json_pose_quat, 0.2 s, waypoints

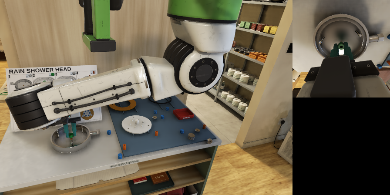R 744 265 893, 0 0 -100, -2 -100 0, 20. Base. Camera -5 287 1463, 78 -41 -47, -43 -90 7
{"arm": {"position": [0.744, 0.265, 0.893], "rotation": [0.001, 1.000, -0.008, -0.001], "gripper": 0.020}, "base": [0.000, 0.000, 0.000]}

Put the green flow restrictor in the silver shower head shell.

{"arm": {"position": [0.745, 0.265, 0.885], "rotation": [0.001, 1.000, -0.009, -0.002], "gripper": 0.016}}
